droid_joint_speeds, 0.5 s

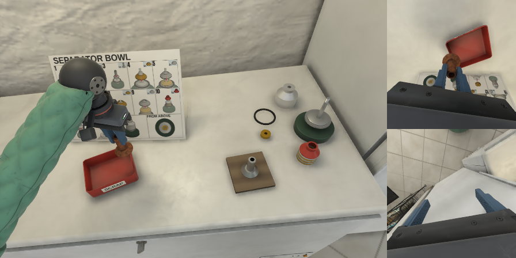R joints 95 51 -66 108 -77 115 -119, 692 -260 239, 0 0 -100, 0 100 0, 110. L joints 107 88 -86 105 96 -110 18, 587 676 163, 0 0 -100, 0 100 0, 21. Torso joints 505. Camera 285 348 662, 59 21 -78, 24 -97 -8

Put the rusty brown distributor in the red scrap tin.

[0.00, 0.00, 0.00, 0.00, 0.00, 0.00, 0.00, 0.00, -0.21, 0.20, -0.07, 0.00, -0.12, 0.26, -0.23, 1.00, 0.000]
